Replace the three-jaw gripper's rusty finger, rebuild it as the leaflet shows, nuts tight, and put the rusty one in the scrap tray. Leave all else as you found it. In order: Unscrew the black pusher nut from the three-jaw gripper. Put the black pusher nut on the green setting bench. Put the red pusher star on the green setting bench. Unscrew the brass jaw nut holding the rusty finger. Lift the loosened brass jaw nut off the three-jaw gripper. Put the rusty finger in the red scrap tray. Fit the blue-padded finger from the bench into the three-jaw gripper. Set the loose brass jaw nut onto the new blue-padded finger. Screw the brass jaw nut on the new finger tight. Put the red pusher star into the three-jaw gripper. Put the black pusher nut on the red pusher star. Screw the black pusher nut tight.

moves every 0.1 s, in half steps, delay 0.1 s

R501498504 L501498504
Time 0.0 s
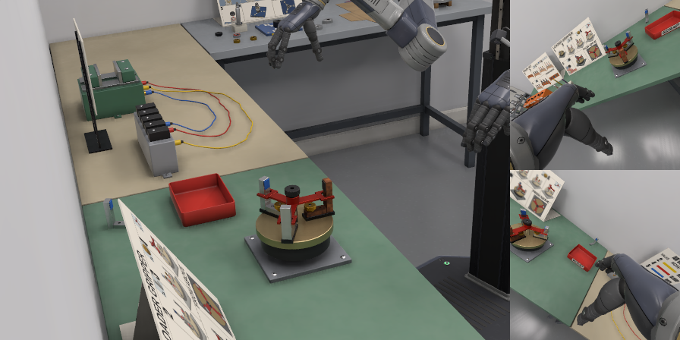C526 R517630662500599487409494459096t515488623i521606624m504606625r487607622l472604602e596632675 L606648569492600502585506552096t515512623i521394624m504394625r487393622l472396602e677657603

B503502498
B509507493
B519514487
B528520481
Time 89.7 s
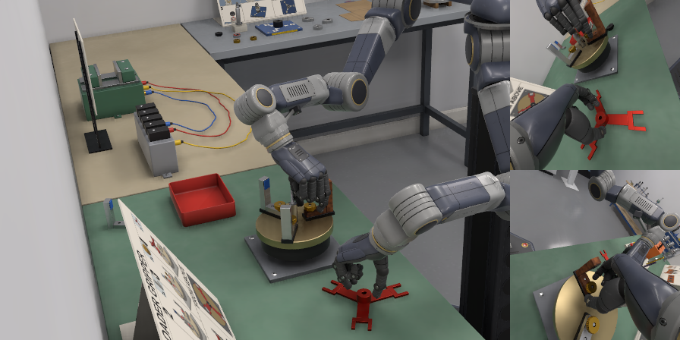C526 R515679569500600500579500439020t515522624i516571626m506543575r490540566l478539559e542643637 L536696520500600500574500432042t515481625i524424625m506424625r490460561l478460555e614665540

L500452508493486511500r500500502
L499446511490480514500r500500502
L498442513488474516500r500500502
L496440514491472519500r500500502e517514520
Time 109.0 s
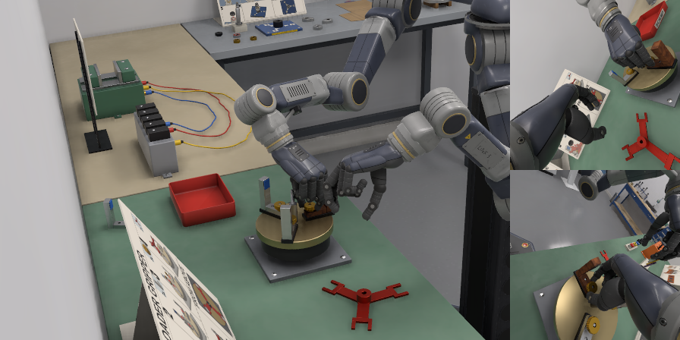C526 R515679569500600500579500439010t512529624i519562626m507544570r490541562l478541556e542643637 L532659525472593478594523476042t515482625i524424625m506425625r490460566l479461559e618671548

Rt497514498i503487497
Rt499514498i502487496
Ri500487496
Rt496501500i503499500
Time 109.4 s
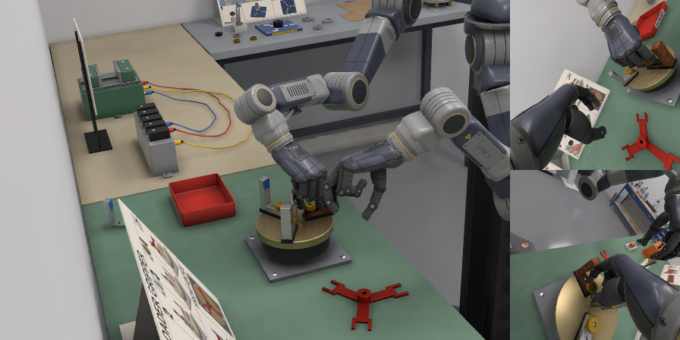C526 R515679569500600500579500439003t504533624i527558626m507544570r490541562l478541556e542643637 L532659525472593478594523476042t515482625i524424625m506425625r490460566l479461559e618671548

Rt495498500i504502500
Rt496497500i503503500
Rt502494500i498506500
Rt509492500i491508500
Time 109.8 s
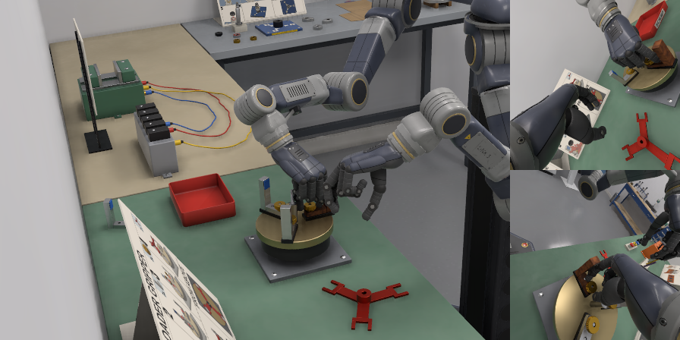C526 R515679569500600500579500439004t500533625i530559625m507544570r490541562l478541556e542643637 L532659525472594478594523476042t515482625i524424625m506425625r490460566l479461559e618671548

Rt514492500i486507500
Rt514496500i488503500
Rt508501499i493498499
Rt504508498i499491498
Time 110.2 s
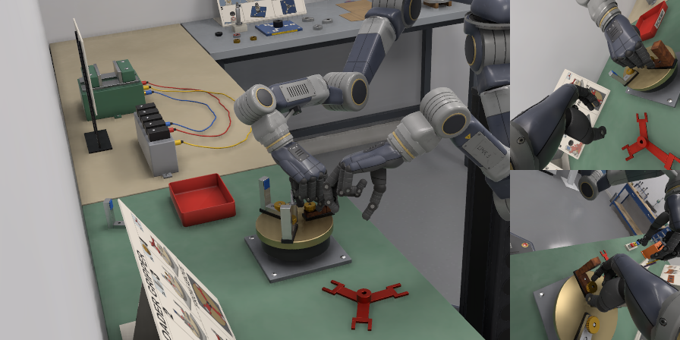C526 R515679569500600500579500439016t515525625i516567626m507544570r490541562l478541556e542643637 L532659525472593478594523476042t515482625i524424625m506425625r490460566l479461559e618671548

Rt501512498i501487498
Rt498511498i502488498
Rt497510498
Rt497510498i503489497
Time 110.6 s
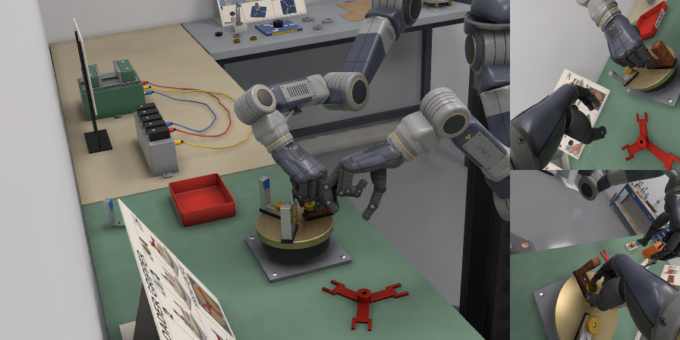C526 R515679569500600500579500439010t516528624i516563626m507544570r490541562l478541556e542643637 L532659525472593478594523476042t515482625i524424625m506425625r490460566l479461559e618671548

Rt496511498i503489497
Rt495512497i504488496
Rt495513497i504487496
Rt496514498i504487496
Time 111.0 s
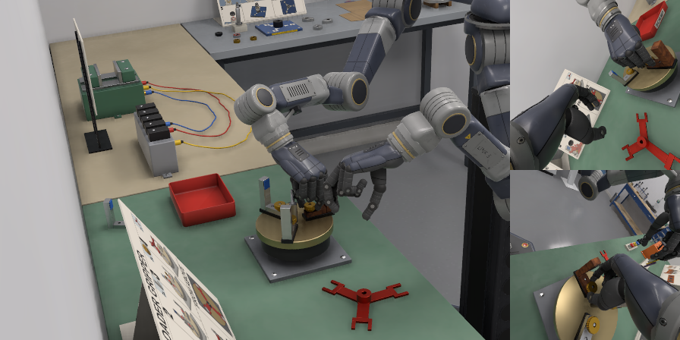C526 R515679569500600500579500439009t510529624i520562626m507544570r490541562l478541556e542643637 L532659525472593478594523476042t515482625i524424625m506425625r490460566l479461559e618671548

Rt498514499i502487497
Rt500514499i501487497
Rt496503500i503497500
Rt495499499i504500499
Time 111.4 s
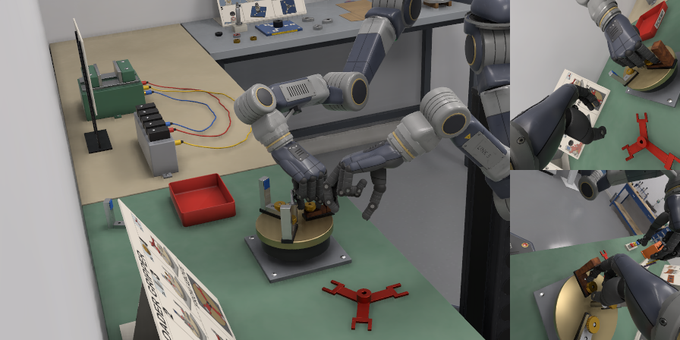C526 R515679569500600500579500439002t503534625i527558626m507544570r490541562l478541556e542643637 L532659525472593478594523476042t515482625i524424625m506425625r490460566l479461559e618671548

Ri504502499
Rt500495500i501504500
Rt506492500i494508500
Rt512491500i487509500
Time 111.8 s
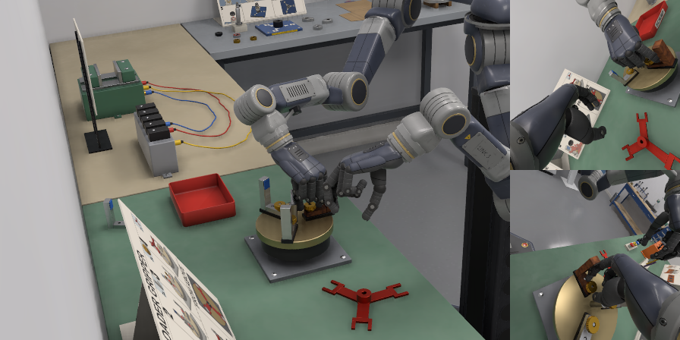C526 R515679569500600500579500439006t500531624i530560625m507544570r490541562l478541556e542643637 L532659525472594478594523476042t515482625i524424625m506425625r490460566l479461559e618671548

Rt515494500i486506500
Rt511499500i491500500
Rt505506499i497493499
Rt502511498i501488498
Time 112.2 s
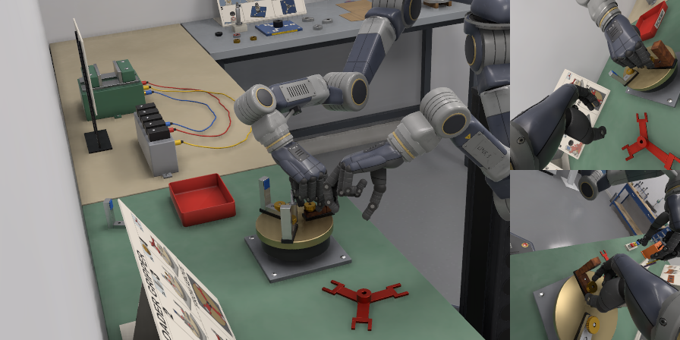C526 R515679569500600500579500439015t516525624i515566625m507544570r490541562l478541556e542643637 L532659525472593478594523476042t515482625i524424625m506425625r490460566l479461559e618671548

Rt500512498i501488498
Rt498510498
Rt497510498i502489497
Rt496511498i504489497
Rt496512498i505488497
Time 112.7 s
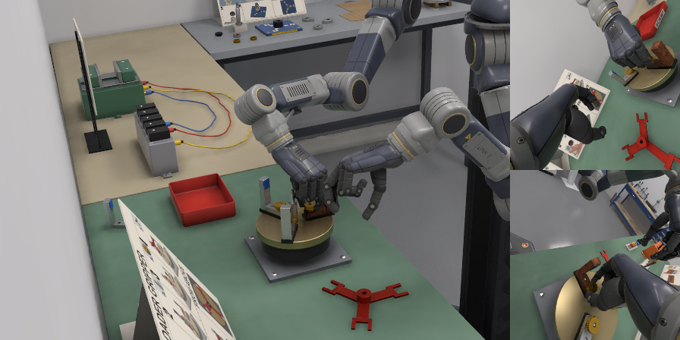C526 R515679569500600500579500439010t515528624i516563626m507544570r490541562l478541556e542643637 L532659525472593478594523476042t515482625i524424625m506425625r490460566l479461559e618671548

Rt495513498i505488497
Rt496514497i504487496
Rt497514497i502487496
Rt499514498i501487496
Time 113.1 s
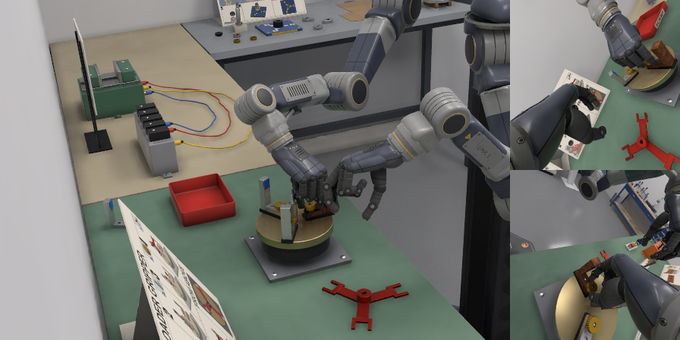C526 R515679569500600500579500439006t507531624i524560626m507544570r490541562l478541556e542643637 L532659525472593478594523476042t515482625i524424625m506425625r490460566l479461559e618671548

Ri499488497
Rt496501500i504499500
Rt495498500i504502500
Rt497496500i503503500
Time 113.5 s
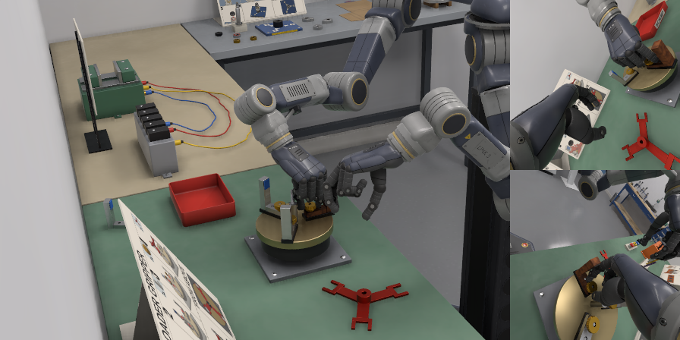C526 R515679569500600500579500439002t501534624i529557626m507544570r490541562l478541556e542643637 L532659525472593478594523476042t515482625i524424625m506425625r490460566l479461559e618671548

Rt503493500i497506500
Rt510491500i490508500
Rt515492500i485507500
Rt513497500i489503500
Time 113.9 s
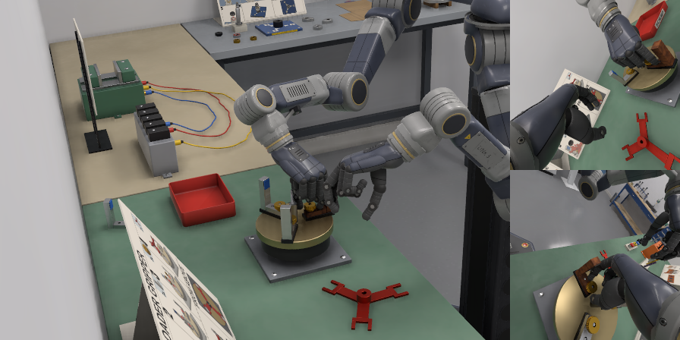C526 R515679569500600500579500439013t506526625i524565625m507544570r490541562l478541556e542643637 L532659525472593478594523476042t515482625i524424625m506425625r490460566l479461559e618671548

Rt507503499i494497499
Rt503510498i500490498
Rt501513498i501487498
Rt498511498
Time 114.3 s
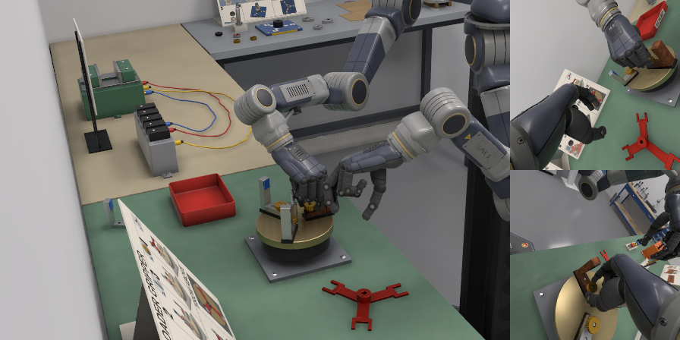C526 R515679569500600500579500439012t516527624i515564625m507544570r490541562l478541556e542643637 L532659525472593478594523476042t515482625i524424625m506425625r490460566l479461559e618671548

Rt497510498i501489497
Rt496510498i503489497
Rt496511497i504488496
Rt495512497i505488496
Rt496513498i505487497
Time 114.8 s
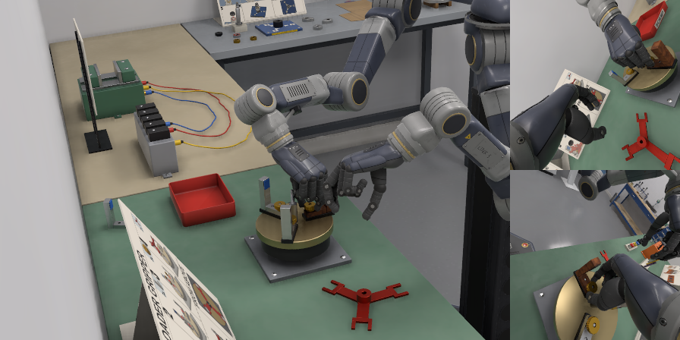C526 R515679569500600500579500439010t513528624i517562626m507544570r490541562l478541556e542643637 L532659525472593478594523476042t515482625i524424625m506425625r490460566l479461559e618671548

Rt496514498i504487497
Rt498514499i502487497
Rt500514498i499487496
Rt496502500i502498500
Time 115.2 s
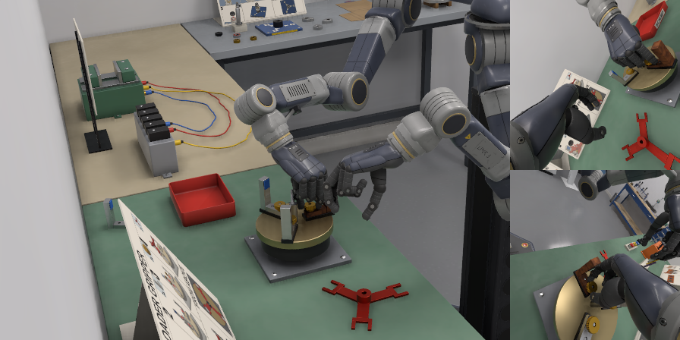C526 R515679569500600500579500439004t505532624i526559626m507544570r490541562l478541556e542643637 L532659525472593478594523476042t515482625i524424625m506425625r490460566l479461559e618671548

Rt495499500i504501500
Rt496497500i504502500
Rt501495499i500505499
Rt508492500i493508500
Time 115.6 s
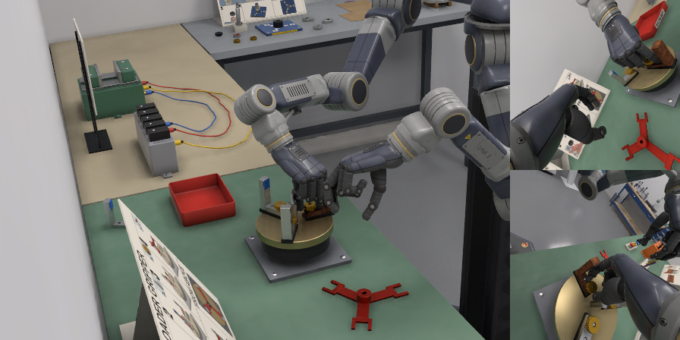C526 R515679569500600500579500439003t500533625i530558626m507544570r490541562l478541556e542643637 L532659525472593478594523476042t515482625i524424625m506425625r490460566l479461559e618671548

Rt513491500i486508500
Rt514494500i486505500
Rt509500499i492499499
Rt504507499i498492499
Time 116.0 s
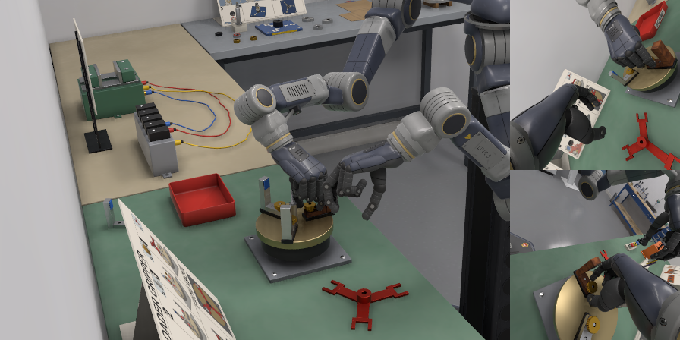C526 R515679569500600500579500439016t512525625i518567626m507544570r490541562l478541556e542643637 L532659525472593478594523476042t515482625i524424625m506425625r490460566l479461559e618671548

Rt501512498i501488498
Rt499511498i502488498
Rt498510498i502489497
Rt497510498
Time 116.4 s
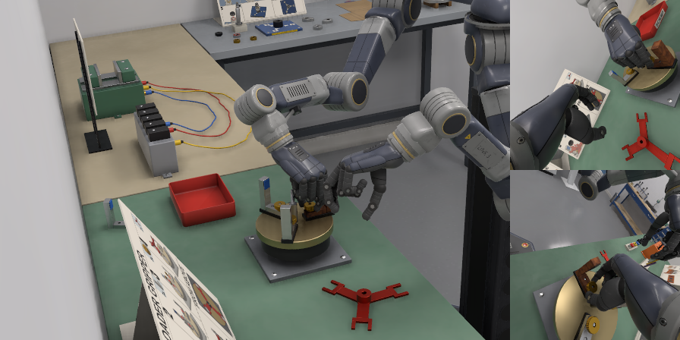C526 R515679569500600500579500439010t515528624i516563626m507544570r490541562l478541556e542643637 L532659525472593478594523476042t515482625i524424625m506425625r490460566l479461559e618671548

Rt497511498i503489497
Rt496512498i504488497
Rt496513498i505488497
Rt497514498i505487497
Rt498514498i503486496
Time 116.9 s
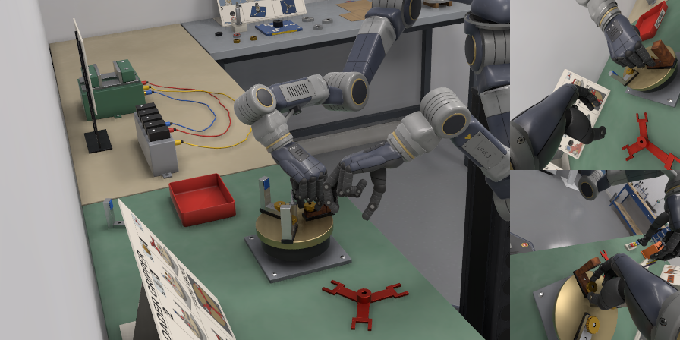C526 R515679569500600500579500439008t509530625i520562626m507544570r490541562l478541556e542643637 L532659525472593478594523476042t515482625i524424625m506425625r490460566l479461559e618671548

Rt500514498i501487496
Rt503510499i499490497
Rt501505499i500494498
Rt497500500i503499500
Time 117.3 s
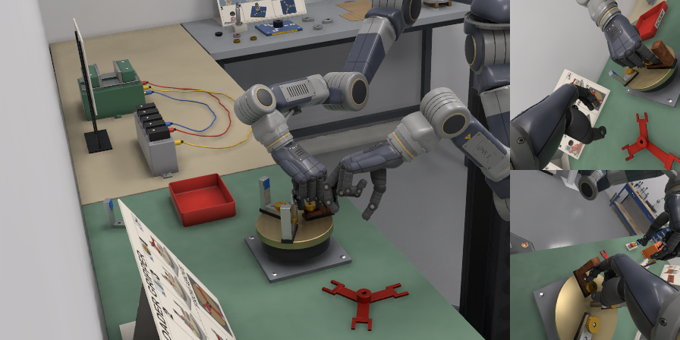C526 R515679569500600500579500439002t503534624i527558626m507544570r490541562l478541556e542643637 L532659525472593478594523476042t515482625i524424625m506425625r490460566l479461559e618671548

Rt495498500i504502500
Rt498496500i501504500
Rt505492500i495507500
Rt511491500i489508500
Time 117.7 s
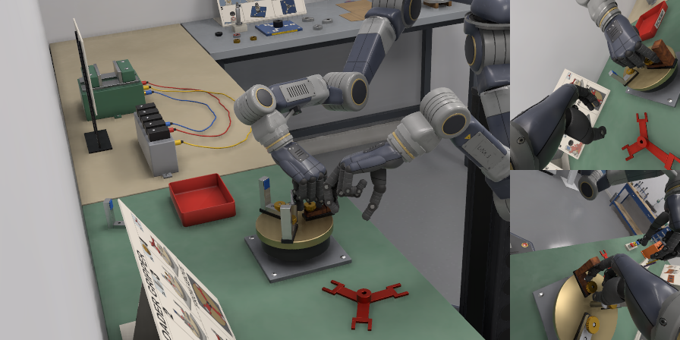C526 R515679569500600500579500439004t500533625i530559625m507544570r490541562l478541556e542643637 L532659525472594478594523476042t515482625i524424625m506425625r490460566l479461559e618671548

Rt514493500i487506500
Rt499501500i501500500
Rt503501500i498502500m500499503r500500502l500499501
Rt504500500i497502500m500499504r500499503l500500502
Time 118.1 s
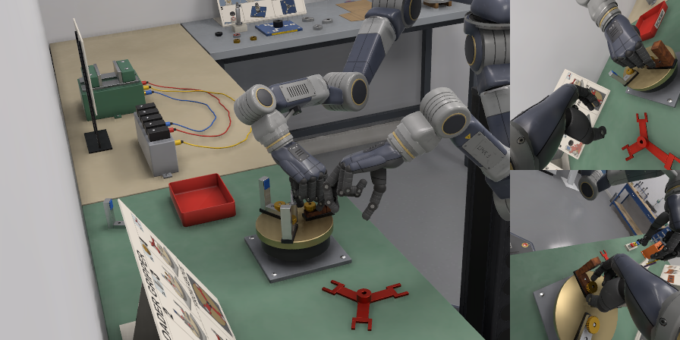C526 R515679569500600500579500439016t511525625i519566626m507544570r490541562l478541556e542643637 L532659525472593478594523476042t515482625i524424625m506425625r490460566l479461559e618671548

Rt507504500i493502500r500499503l501499504
Rt503508500i496497500
Rt501507500i498495500
Rt501501499i500494500
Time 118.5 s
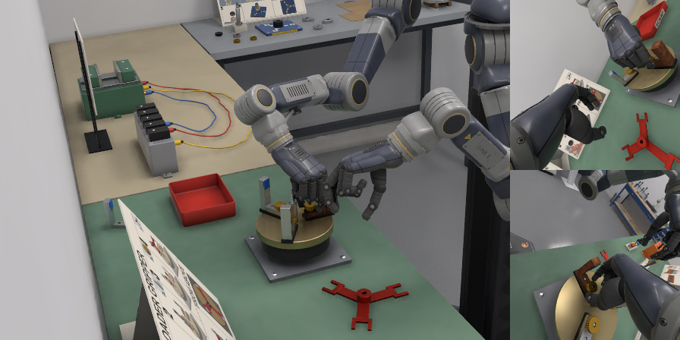C526 R515679569500600500579500439013t515528625i516568626m507543574r490540566l479540559e542643637 L532659525472593478594523476042t515482625i524424625m506425625r490460566l479461559e618671548

Rt500503499i500498500
Rt501509498i501494498r500500499l500500499
Rt501515497i501491497m500500497r500500497l500500497
hold
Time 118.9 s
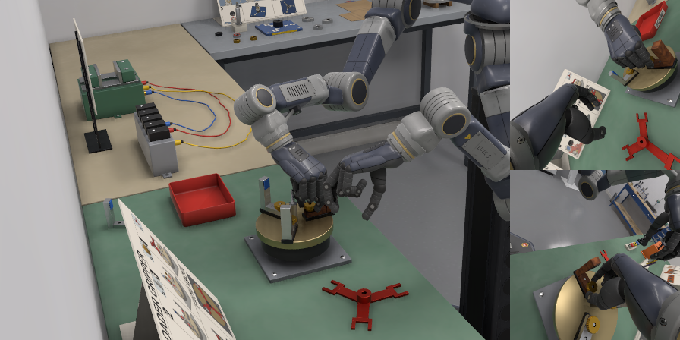C526 R515679569500600500579500439010t515528625i515564626m507543574r490540566l479539560e542643637 L532659525472593478594523476042t515482625i524424625m506425625r490460566l479461559e618671548

Rt501513497m500500497r500500497l501500497
Rm500500497r500500497l501500498
Rt500512497m500500497l501500498
Rm500500497r500500497l500500498
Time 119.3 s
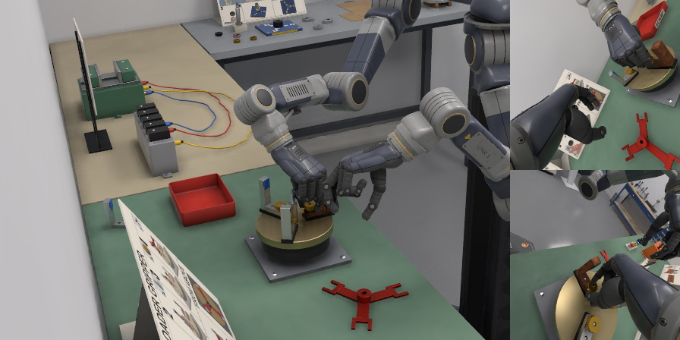C526 R515679569500600500579500439009t515530625i515564625m507543570r490540562l479540556e542643637 L532659525472593478594523476042t515482625i524424625m506425625r490460566l479461559e618671548

hold
Rm500500497r500501497l500500498
hold
Rm500500497r500501498l500501498
hold
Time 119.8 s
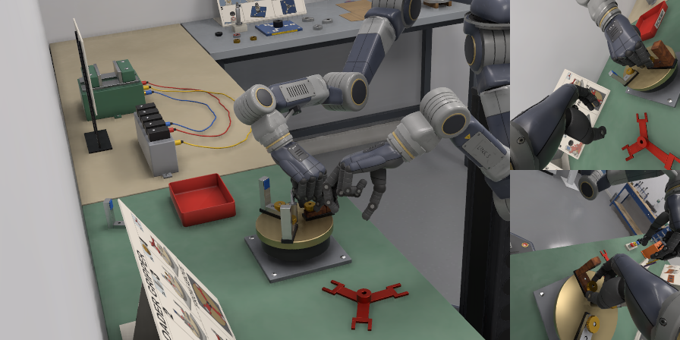C526 R515679569500600500579500439009t515530625i515564625m507543566r491540558l479540553e542643637 L532659525472593478594523476042t515482625i524424625m506425625r490460566l479461559e618671548

hold
Rm500501499r499501499l500501499
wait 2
Rt501507498i501493498m500500501r500500501l500500501
Rt500498500i500503500m500499502r500499502l500499502
Rt500495500i500505500m500499503r500499503
Rm500500503r500499503l501499502
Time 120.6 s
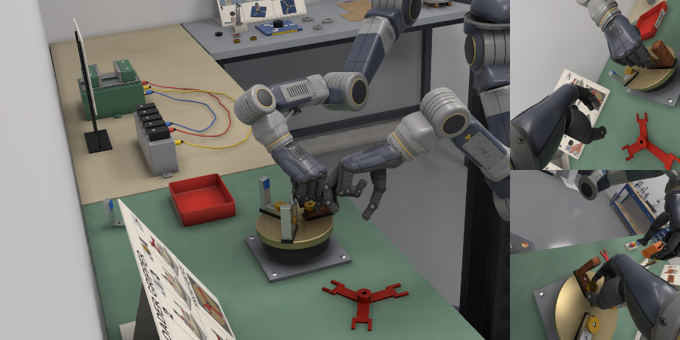C526 R515679569500600500579500439012t515528625i515565625m507544565r490541558l478541553e542643637 L532659525472593478594523476042t515482625i524424625m506425625r490460566l479461559e618671548

Rm500500503l501500502
Rr500500502
Rm500500502
Rt500504500i500496500r500500501l500500501
Rt501509499i501491499r500500501
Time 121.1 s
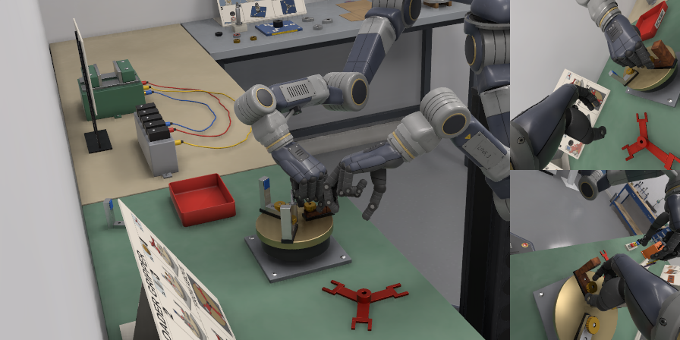C526 R515679569500600500579500439016t515525625i515569625m507543568r490540561l479540555e542643637 L532659525472593478594523476042t515482625i524424625m506425625r490460566l479461559e618671548

Rt501514498i501487498m500500501
Rt498512498i501488498r500500501l501500501
Rt498511498i502490498
Rt497512497i503490497m500500501
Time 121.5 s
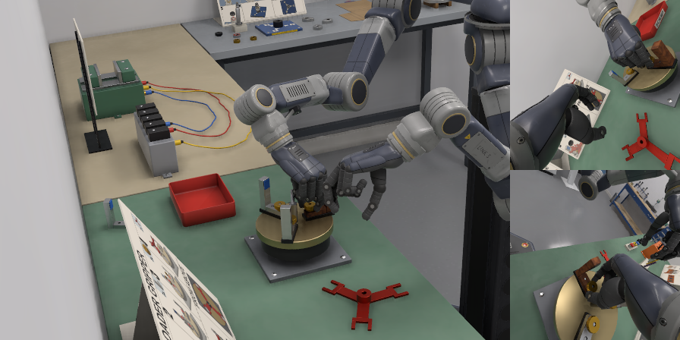C526 R515679569500600500579500439009t514529625i515564626m507543569r490540562l479540556e542643637 L532659525472593478594523476042t515482625i524424625m506425625r490460566l479461559e618671548

Rt497512497i504489497
Rt497513498i505489497
Rt497514498r500500501
Rt498515498i504488497
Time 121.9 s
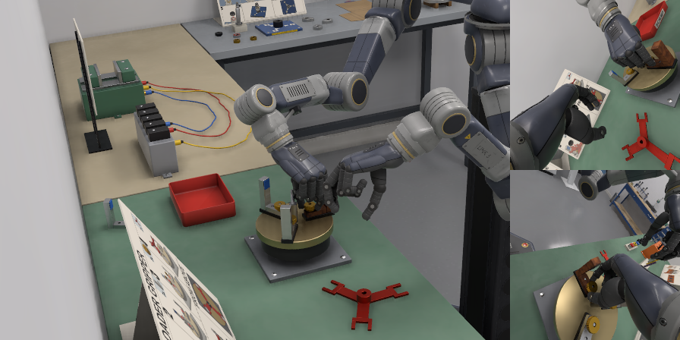C526 R515679569500600500579500439008t510530625i519563626m507543570r490540563l479540556e542643637 L532659525472593478594523476042t515482625i524424625m506425625r490460566l479461559e618671548

Rt499515498i502488497
Rt501515498i501488497
Rt497503500i503498500
Rt496500500i504501500
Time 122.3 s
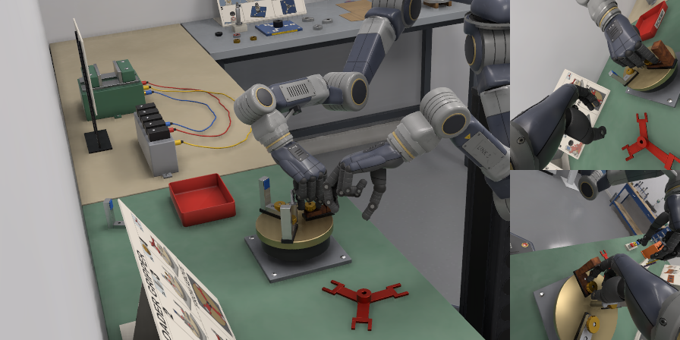C526 R515679569500600500579500439002t503534626i527558626m507543570r490540563l479540557e542643637 L532659525472593478594523476042t515482625i524424625m506425625r490460566l479461559e618671548

Rt495499499i504503500
Rt499498500i501504500
Rt505494500i495507500
Rt511492500i489508500
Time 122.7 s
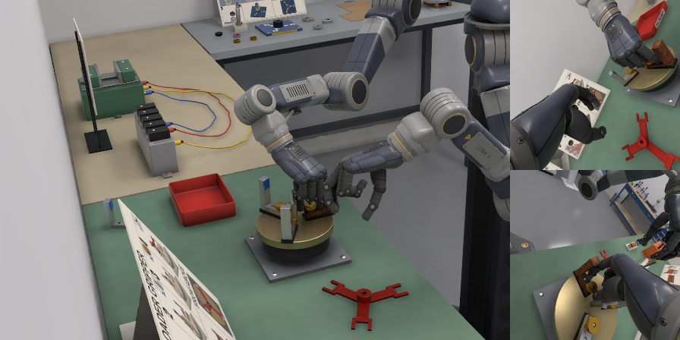C526 R515679569500600500579500439004t500533625i530561626m507544570r490540563l479540557e542643637 L532659525472594478594523476042t515482625i524424625m506425625r490460566l479461559e618671548

Rt514493500i487506500
Rt510498499i490501499
Rt506505499i496495499
Rt502511498i499489498
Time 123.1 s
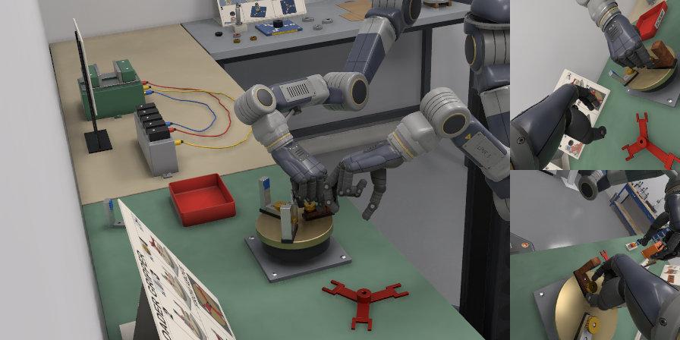C526 R515679569500600500579500439014t514527625i516567625m507544570r490540563l479540557e542643637 L532659525472593478594523476042t515482625i524424625m506425625r490460566l479461559e618671548

Rt501513498i501488498
Rt499512498i502489498
Rt498512498
Rt498512497i504489497
Rt497513498i504489497
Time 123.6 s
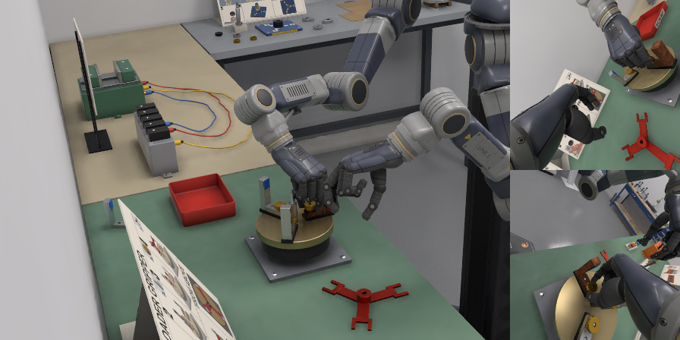C526 R515679569500600500579500439009t513529625i516563626m507543570r490540563l479540557e542643637 L532659525472593478594523476042t515482625i524424625m506425625r490460566l479461559e618671548

Rt497514498i504489497
Rt498515498i504488497
Rt499515498i503488497
Ri501488497
